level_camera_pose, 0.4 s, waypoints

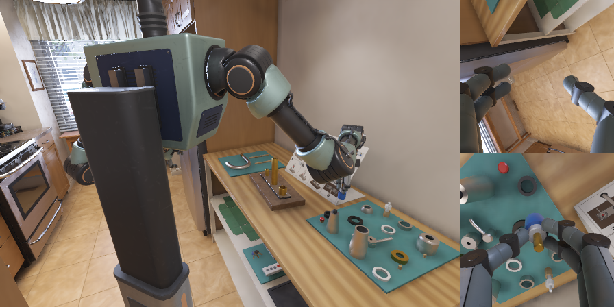R 445 494 803, 0 100 1, 21 -1 98, 14, tips 0 -18 145, 12 13 147, -12 13 147. L -312 466 1125, 17 72 68, -22 70 -68, 60, tips 0 39 145, 12 -38 147, -12 -38 146. Base. Camera 1498, -2 37 93, 100 5 0
R611623451500600501521499598014t500500500i500500500m500500500 L422616531517572568478570432060t500500500i500500500m500500500 B500500500

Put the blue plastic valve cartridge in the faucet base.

R578623472498600506504494600000t500510497i500489496m500491496
